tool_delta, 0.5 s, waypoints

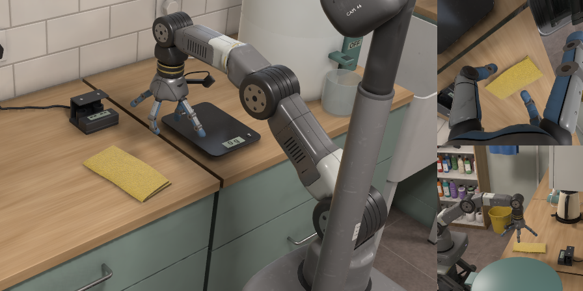R -33 854 1406, 0 100 -1, -56 -1 -83, 60, tips 0 -37 123, 96 0 109, 0 37 123, -96 0 108. Camera 986, 5 54 84, 100 -10 0

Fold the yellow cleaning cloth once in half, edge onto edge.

done
